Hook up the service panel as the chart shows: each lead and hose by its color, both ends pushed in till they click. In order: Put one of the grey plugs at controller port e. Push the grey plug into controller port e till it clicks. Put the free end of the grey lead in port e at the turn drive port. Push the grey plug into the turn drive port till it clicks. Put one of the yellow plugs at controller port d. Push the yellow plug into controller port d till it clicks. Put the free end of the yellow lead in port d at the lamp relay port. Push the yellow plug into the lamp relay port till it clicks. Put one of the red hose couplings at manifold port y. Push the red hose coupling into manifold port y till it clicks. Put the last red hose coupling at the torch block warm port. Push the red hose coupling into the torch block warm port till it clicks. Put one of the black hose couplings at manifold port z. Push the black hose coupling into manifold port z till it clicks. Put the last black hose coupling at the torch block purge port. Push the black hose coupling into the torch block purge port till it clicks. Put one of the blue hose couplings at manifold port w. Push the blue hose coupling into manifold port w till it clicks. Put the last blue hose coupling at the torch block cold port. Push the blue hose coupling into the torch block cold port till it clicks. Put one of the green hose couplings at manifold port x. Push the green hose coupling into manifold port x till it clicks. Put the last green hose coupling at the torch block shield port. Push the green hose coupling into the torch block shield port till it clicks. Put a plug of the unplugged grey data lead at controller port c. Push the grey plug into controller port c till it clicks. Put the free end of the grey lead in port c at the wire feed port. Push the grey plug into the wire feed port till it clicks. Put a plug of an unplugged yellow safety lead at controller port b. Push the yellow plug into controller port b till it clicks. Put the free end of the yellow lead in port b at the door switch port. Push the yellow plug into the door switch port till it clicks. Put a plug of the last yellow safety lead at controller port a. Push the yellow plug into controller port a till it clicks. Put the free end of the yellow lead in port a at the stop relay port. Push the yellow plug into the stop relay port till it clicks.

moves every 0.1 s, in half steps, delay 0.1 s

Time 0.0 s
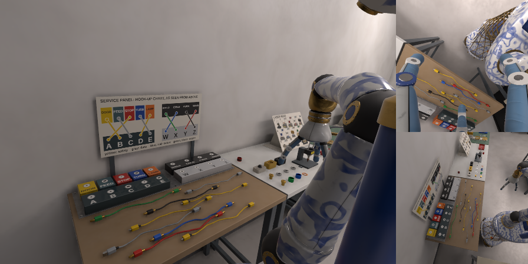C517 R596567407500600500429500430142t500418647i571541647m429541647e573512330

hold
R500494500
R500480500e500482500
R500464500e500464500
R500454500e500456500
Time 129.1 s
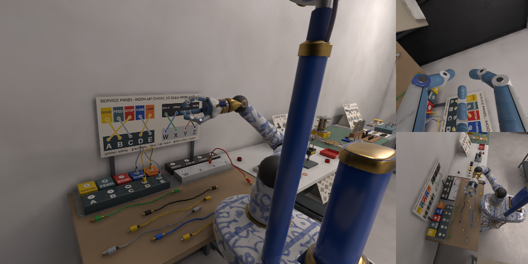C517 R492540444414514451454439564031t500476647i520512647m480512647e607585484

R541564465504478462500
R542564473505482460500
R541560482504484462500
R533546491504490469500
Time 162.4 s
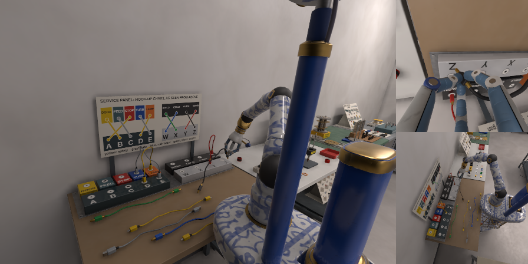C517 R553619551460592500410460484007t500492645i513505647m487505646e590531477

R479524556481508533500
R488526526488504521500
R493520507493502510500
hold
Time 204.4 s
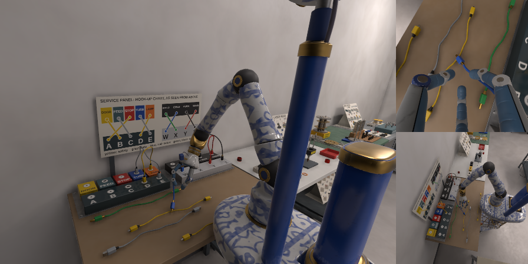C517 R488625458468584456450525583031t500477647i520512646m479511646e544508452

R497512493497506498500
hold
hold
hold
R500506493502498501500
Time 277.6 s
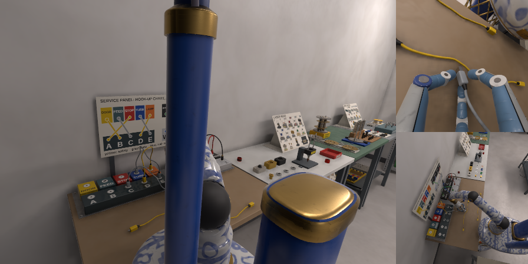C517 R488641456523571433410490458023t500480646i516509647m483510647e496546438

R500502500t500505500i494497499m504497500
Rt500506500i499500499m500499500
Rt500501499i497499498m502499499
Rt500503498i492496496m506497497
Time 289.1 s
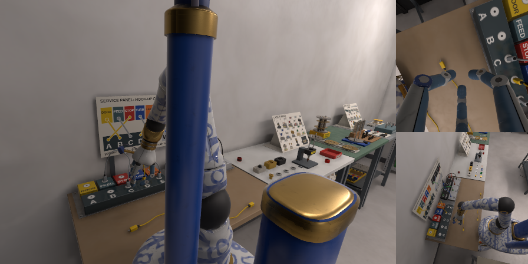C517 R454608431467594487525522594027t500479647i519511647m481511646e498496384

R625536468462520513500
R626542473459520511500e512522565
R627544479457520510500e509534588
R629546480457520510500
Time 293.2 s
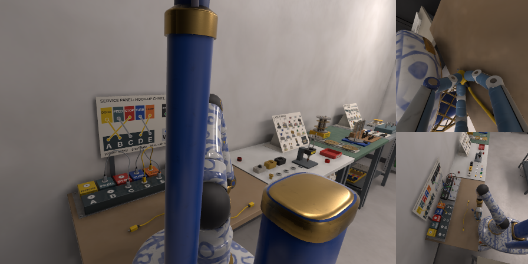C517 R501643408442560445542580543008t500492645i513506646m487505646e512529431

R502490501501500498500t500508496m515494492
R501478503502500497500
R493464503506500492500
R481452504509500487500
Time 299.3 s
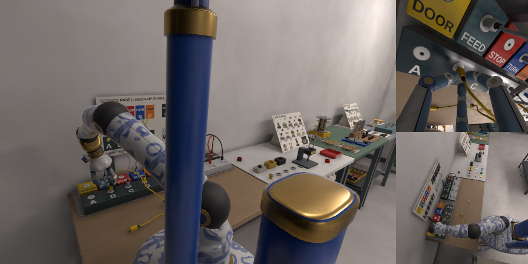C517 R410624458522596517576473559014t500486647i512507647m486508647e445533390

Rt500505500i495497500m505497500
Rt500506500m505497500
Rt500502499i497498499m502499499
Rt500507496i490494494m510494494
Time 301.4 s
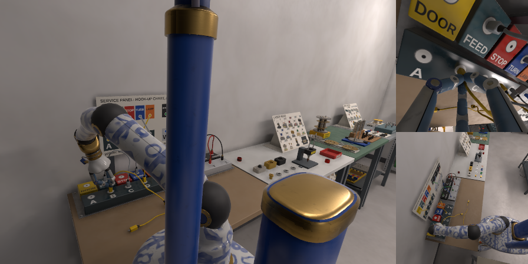C517 R408626457522596517576472559006t500492645i510507647m490507647e444534389

R501498498i511505499m490505500
R500494500t500495500i506503500
R495484497498496499500i502501500
R489470491497492498500m499501500
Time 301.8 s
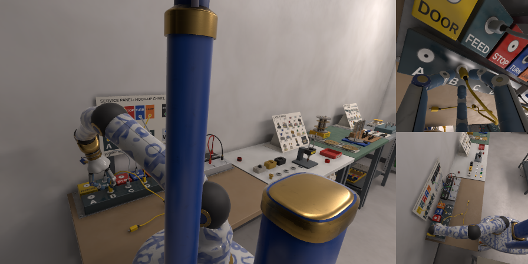C517 R408625456522596517576472559031t500477646i521512646m480511646e444534389

R491456484495486497500
R499448480491478496500
R521460480486466493500
R546474485481454489500
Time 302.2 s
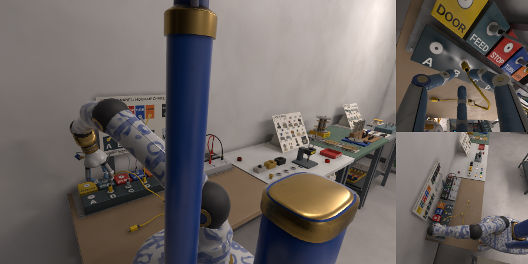C517 R407615452522596515566474571031t500477646i521511646m479512646e447528388

R565488488477446487500e532462502
R576496491474442488500e535462504
R579500490473442489500
R580500491472442491500
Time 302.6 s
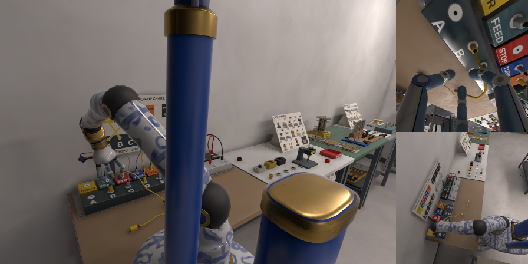C517 R422613450526596508529484595031t500477646i521511646m479512646e456519389

R580498491472442491500
R579500490474442492500
R579502493473442494500
R579504497472442496500
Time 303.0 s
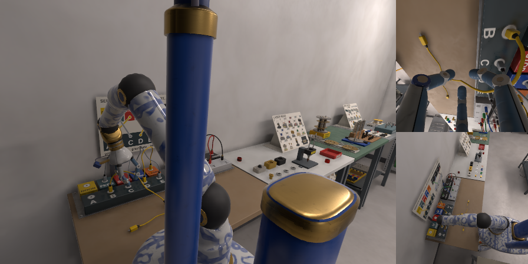C517 R440613447529596501484504599031t500477646i521511646m479512646e466512391

R575512507471442497500
R570518513471442497500
R567522518471442497500
R566524520469442499500
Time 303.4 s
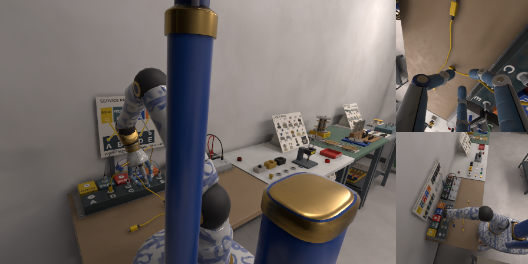C517 R456616448532594494444524579031t500477646i521511646m479512646e473511398

R557528519473450501500
R546534514477456502500
R532530507484468502500
R518522502490482501500
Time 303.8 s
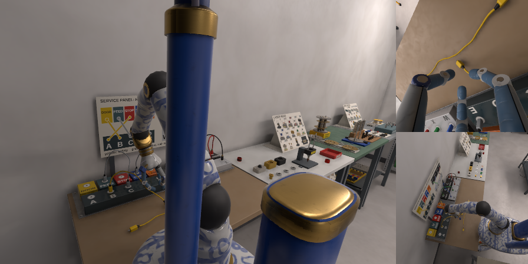C517 R468623452535593488420536548031t500477646i521511646m479512646e476513405

R507512500
R500504500500498500500
hold
hold
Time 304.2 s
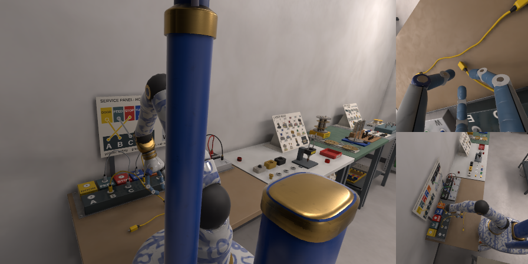C517 R469625452535593487417537542031t500477646i521511646m479512646e476514406

R506508499498500499500
R513520499498500496500
R518532498498498496500
R522542496496498495500
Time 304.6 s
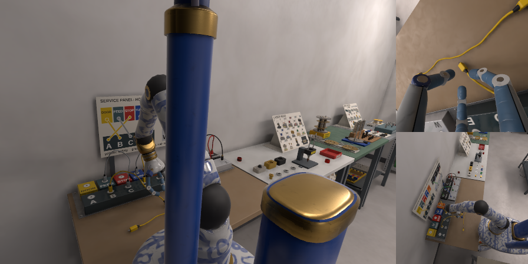C517 R471628452537592486418539542031t500477646i521511646m479512646e475516408

R521544497496498495500
R516542498498498496500
R508534498
R504528498
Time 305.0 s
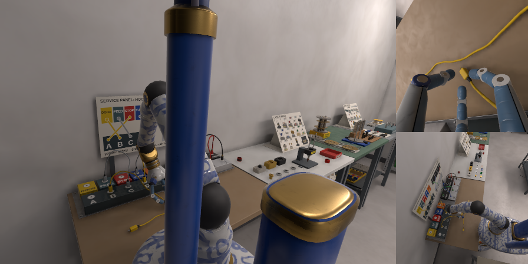C517 R475637451540590484419543539031t500477646i521511646m479512646e472521412

R503520499
R502514501
hold
hold
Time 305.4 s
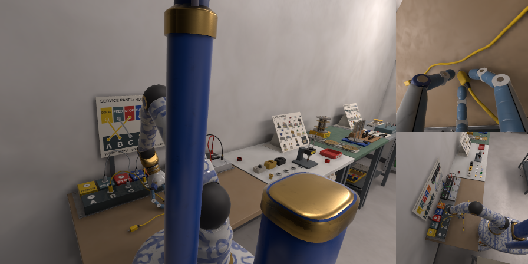C517 R475642451540590484419543539031t500477646i521511646m479512646e471523413

hold
Rt500503500i498499500m501499500
Rt500505500i496498500m503498500
Rt500505500
Rt500505500i496498500m503498500
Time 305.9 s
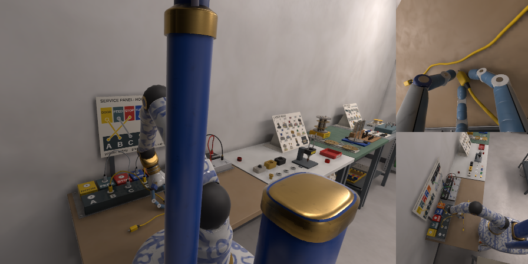C517 R475641451540590485419543540026t500480647i518510646m481511646e472523413

Rt500505500i496498500m504498500
Rt500505500i496498500
Rt500505500i496498500m504498500
Rt500505500i496498500m504498500
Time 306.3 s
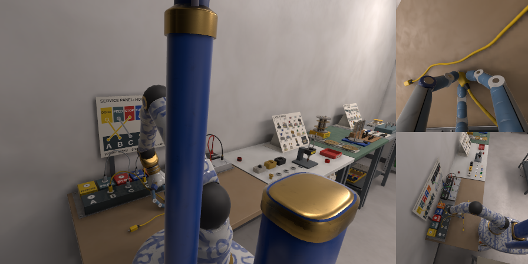C517 R475641451540590485419543540017t500486647i515508646m484509646e472523413

Rt500501499i499499499m501499499
Rt500504497i495497497m505497497
Rt500507496i491495495m509495495
Rt500508496i490494494m510495495
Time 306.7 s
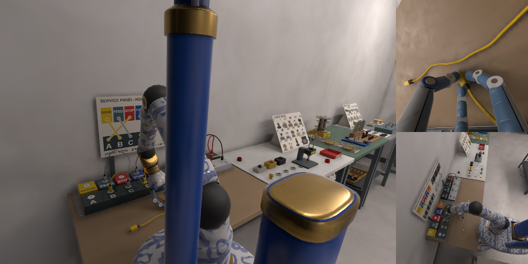C517 R475641451540590485419543540013t500488646i513507646m486508646e472523413

Ri490495495
Rt500506497
hold
hold
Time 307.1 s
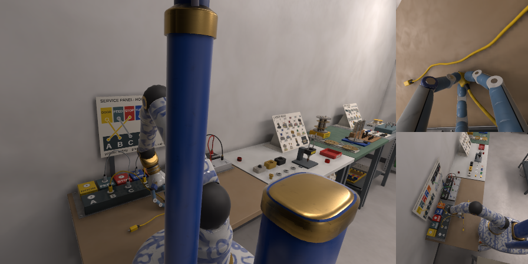C517 R475641451540590485419543540012t500489646i513507646m486508646e472523413

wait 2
R500490500t500509496i487494493m512493493
R497478501503502499500t500509495i486493492m513493492
R497462501504504501500t500509495m513493493
R494448498504504501500i486493492
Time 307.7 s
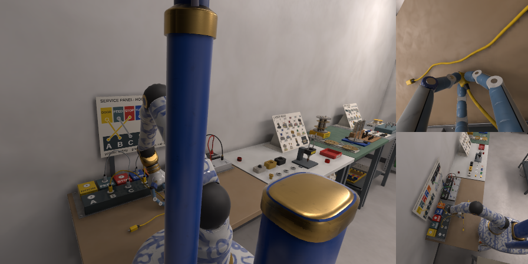C517 R475638451540591485419542541011t500489645i513507646m487507645e473520411

R479444488509508501500
R458448477515514503500
R433460460519520503500
R412472444523524506500
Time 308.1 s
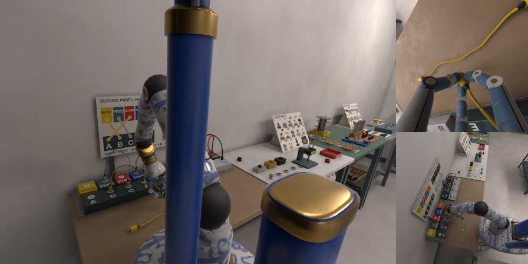C517 R468627448537592491422536551011t500490645i512507646m487507645e473512401

R397478434526528508500
R391480432527530511500
R390484448527530513500
R390488470527532513500
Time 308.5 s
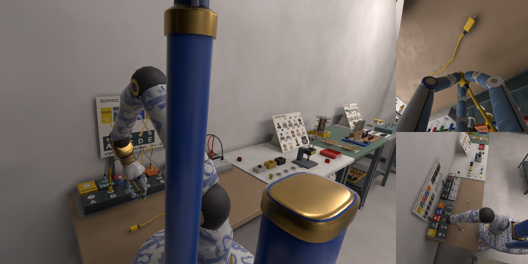C517 R445622434530595503433519572011t500489645i512507645m487507645e467509388

R390492506529534514500
R388496538529534517500m514494493
R391498559528532519500
R391498569527532521500
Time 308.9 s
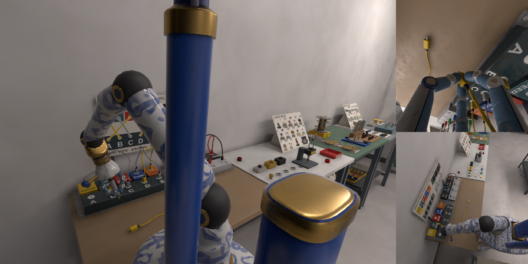C517 R420620438522596517453495588011t500489645i512507645m487507645e456516385

R391500574528534523500
R392502572527534525500
R392502572527532525500i485494492m514495493
R396504570527530525500
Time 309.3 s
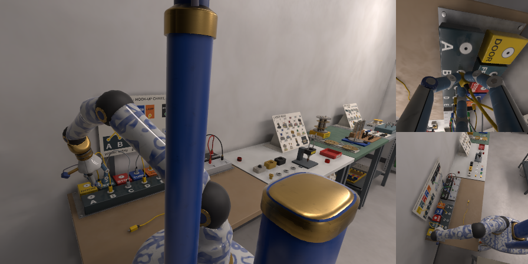C517 R396620454513594531480472594011t500490645i512507645m487507645e444532388

R415512559522526524500
R440520544519522522500
R465522527513514516500
R484520513508506510500
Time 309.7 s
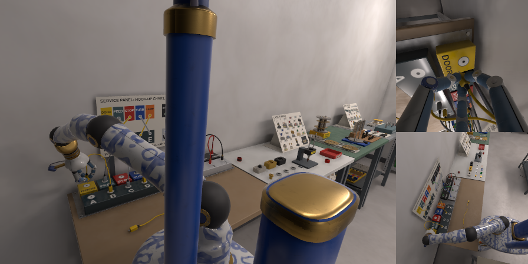C517 R379623464506590542503457590010t500490645i512507646m487508645e438546391

R497510508
R502504504502500501500
hold
hold
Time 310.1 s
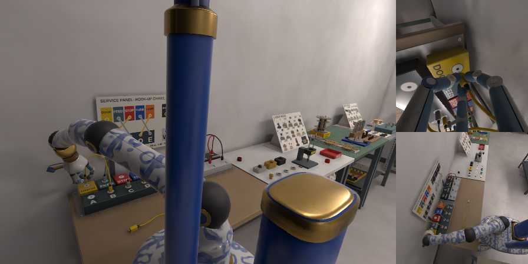C517 R378625466504590544506455589010t500490645i512507646m487508645e438547390

hold
hold
R502506504502500501500
R504512505503500502500
R502516504503500502500
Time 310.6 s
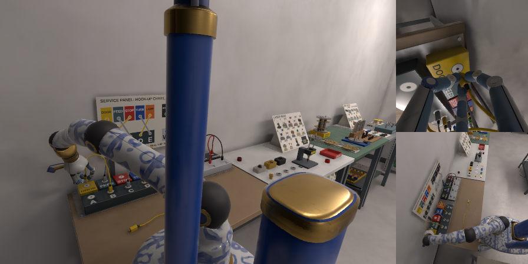C517 R378626466504589545506455589010t500490645i512507646m487508645e438547390

R500514500
R501516498
R501514498
R500512500
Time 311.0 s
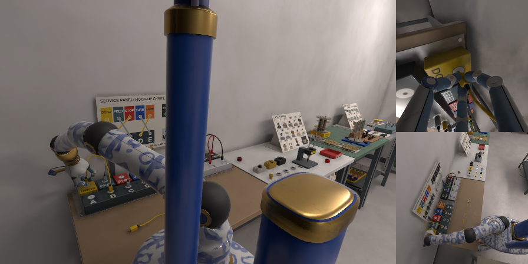C517 R379629466503589546506454588010t500490645i512507645m487508645e437548390

Rt500507497i485494492
hold
hold
R502502501t500503499i492496497m508497497
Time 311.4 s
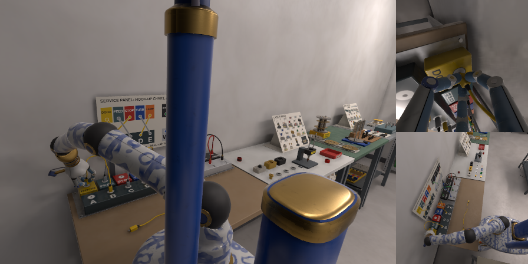C517 R378629466503588546506453588010t500491645i512508646m487509645e437548390

R502498501498500499500t500500499i500499500m501500500
R501490503488500499500t500499500i501500500m499500500
R501482506478500500500t500499499i501501499m499501499
R502476508474500502500t500498500i501501499m499501499
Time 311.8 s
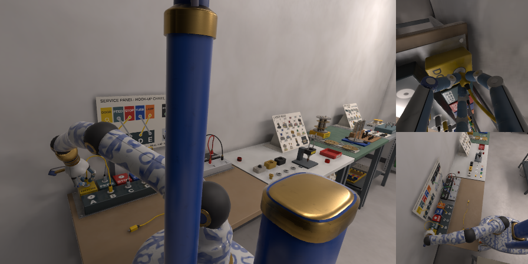C517 R379628466504591541506459591014t500489645i514508646m485509646e439549394

R503476507474500502500t500498500i501502500m499502500
R502484504482500502500m499501500
R501494503t500495501m499500501
Rt500495501m500499501
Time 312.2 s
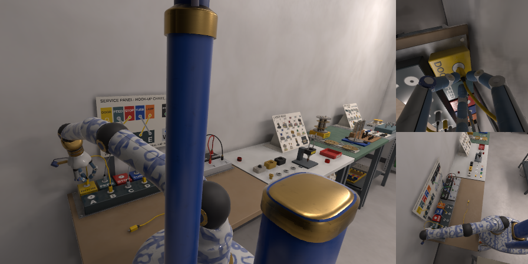C517 R379624467502596527507473596017t500487645i515510646m484510645e441551401

Rt500495501i501500500
Rt500501501i499499501
Rt500504501i497498501m504498501
Ri497497500m504498500
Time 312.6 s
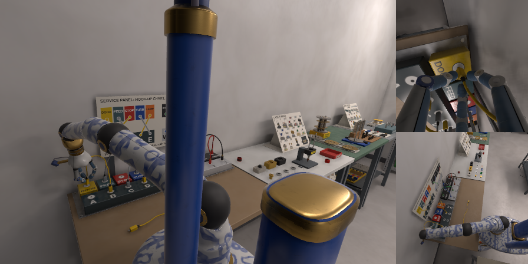C517 R379624467502596527507473596018t500484647i515509647m485509647e441551401

Rt500505500i495497500m504497500
Rt500506500i495497500m505497500
Rt500506500i495497500
Rt500501500i495497500m505497500
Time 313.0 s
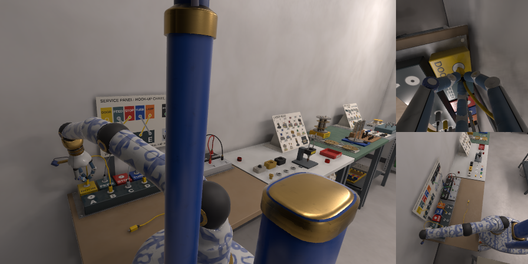C517 R379624467502596527507473596007t500490648i510506648m489506648e441551401

Rt500505498i494496497m506496497
Rt500512494i486492491m514492491
Rt500517491i479488486m520488486
Rt500517490i478487484m522488485
R500508500t500513492i478488485
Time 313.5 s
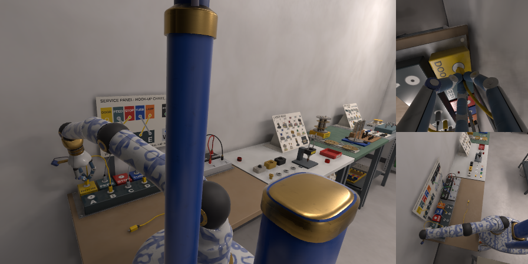C517 R379624467502596527507473596003t500494645i510506648m491505647e441551401

R501514498
R501520496
R501526496
R499526494
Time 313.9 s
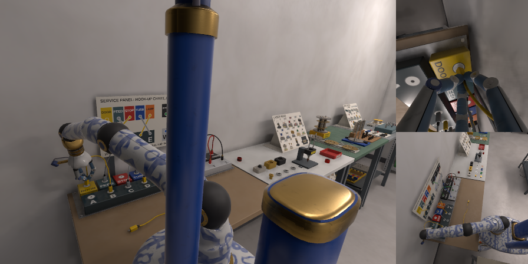C517 R379625467502596528507472596002t500495645i510506648m491505647e441551400

R497520493t500512493m520488487
R500520493t500510495i480488487m518490489
R502522494497500498500t500506497i485491491m512492493
R502522494t500502499i489493494m508494496
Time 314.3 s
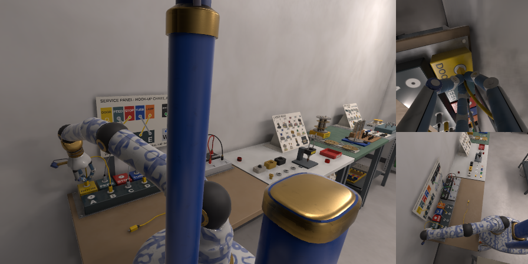C517 R379626466502596529507471596002t500496645i511507648m491506647e441550399

hold
hold
R499512497i489492494m507493496
R499506497t500497500i493495495m503496497
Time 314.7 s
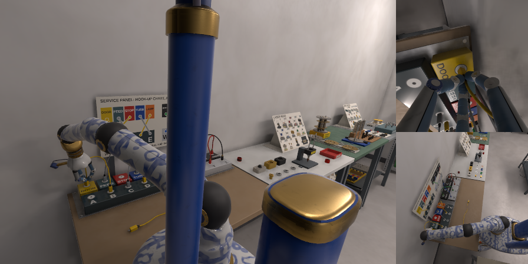C517 R379626466502596529507471595003t500497644i512508649m492507647e440550399

R501504496t500488502i501499497m495500499
Rt500483502i506503498m490503500
R501500498i507503499m490504501
R500494500i507503500
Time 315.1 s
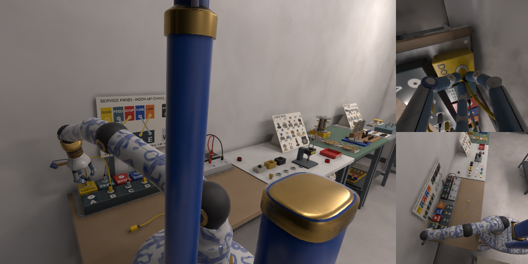C517 R379626465503596527506472596018t500483646i514509646m486508646e441550399

R501490498i503501500
R500484493m499500500
R499472483
R499460473
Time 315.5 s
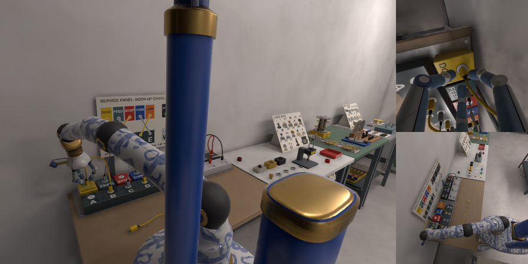C517 R379623464502596527507473596027t500479646i519511647m481511647e441547398

R498448463
R497442455
R497434450499502502500
R500426450497504505500
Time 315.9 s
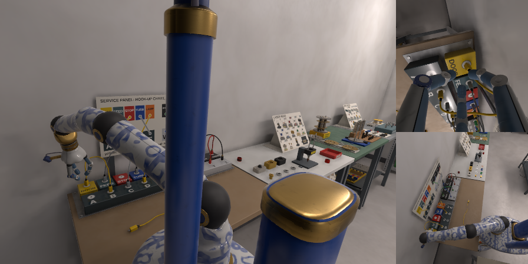C517 R378612455502596527507473596027t500479646i519511647m481511647e443537391

R509422451493506507500
R526428457488510511500
R557450468479516520500
R590476476472524527500
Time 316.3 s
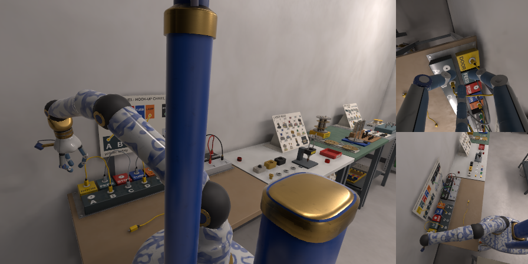C517 R382597445495598521515480597027t500479646i519511647m481510647e453520386

R618496482466528530500
R630512486462530532500
R630528486460530531500e598448512
R628540482458530527500
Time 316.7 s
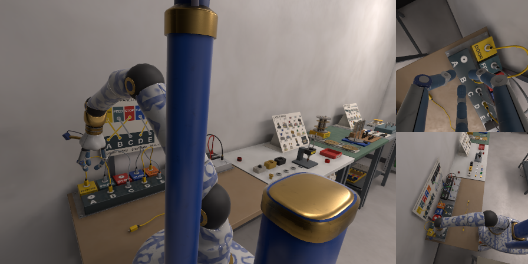C517 R406597440474597500536510593027t500479646i519511647m481510647e476503387

R622552476457528524500
R619562473458526523500
R620566472457524522500
R618568471455522520500
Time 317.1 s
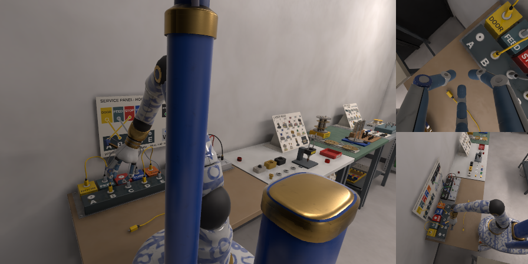C517 R432609434454586479548544576027t500479646i519511647m481510647e489501394

R617568470455520518500
R609568470456520516500
R591566472459516514500
R567562475464512510500
